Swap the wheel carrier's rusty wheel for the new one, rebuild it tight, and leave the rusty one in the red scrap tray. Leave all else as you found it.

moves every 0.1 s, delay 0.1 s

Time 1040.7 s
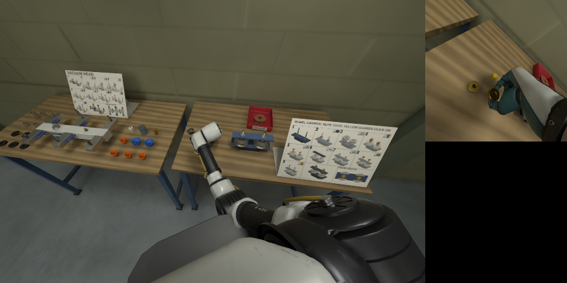C550 R495667387500600500510500599015t515526624i515566625m507545562r490543556l478542551e514629286 E478550

R510466499
R514466499
R517466499
R521467498
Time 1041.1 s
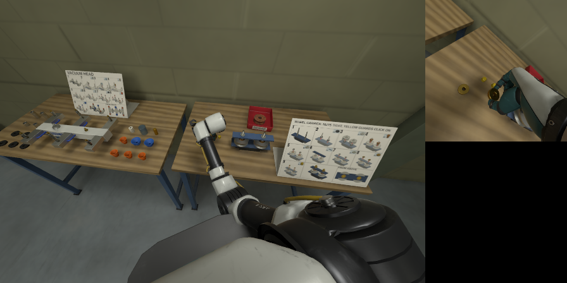C550 R499654387500600500510500599015t515526624i515566625m507545562r489543556l478542551e515628288 E478550

R525469498
R529473497500501500500
R533476496
R537481496499501500500
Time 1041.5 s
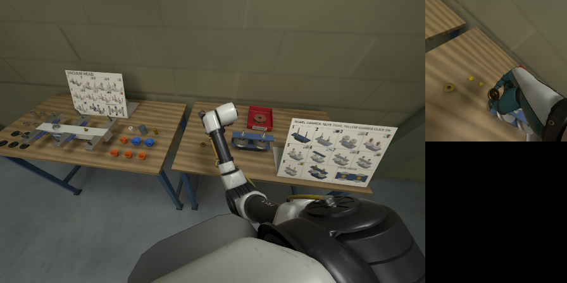C550 R510642387500600501511499599015t515526624i515566625m507545562r489543556l478542551e522628292 E478550

R538485497
R539489497500501500500
R539492496
R539495496
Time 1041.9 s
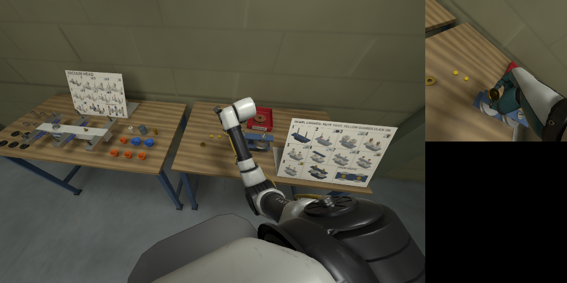C550 R527636386500600500512500599015t515526624i515566625m507545562r489543556l478542551e538628295 E478550

R538498496
R537499496500501500500
R537499496
R535500496
